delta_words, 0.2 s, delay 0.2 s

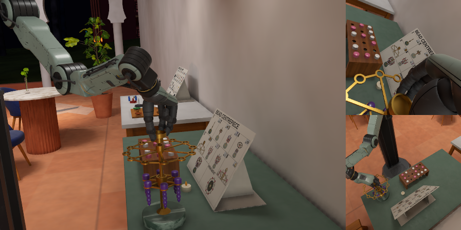R -58 293 991, -3 100 5, 53 -3 85, 38, tips 19 27 148, 30 84 150, 8 84 149, -13 52 67. Camera 594, -1 23 97, 100 5 0

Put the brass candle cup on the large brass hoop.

R left 1 down 3 close 15t500513497i499494499m500494498r500500500
